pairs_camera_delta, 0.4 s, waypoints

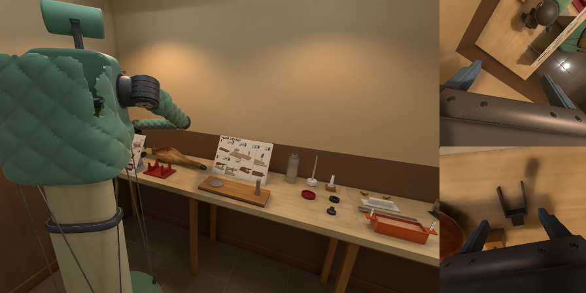R -709 6 1785, 1 92 40, -97 -8 23, 90. L -874 -491 1702, 5 94 32, 5 32 -95, 110. Base. Camera 695, 3 -95 -32

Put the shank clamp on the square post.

R: position x=-7 y=+5 z=+6 rotation rx=+0.7 ry=+0.2 rz=+1.1 | L: position x=+2 y=+0 z=-1 rotation rx=+0.0 ry=+0.0 rz=+0.1 | base forward=+0 left=+0 turn_left=+0.0
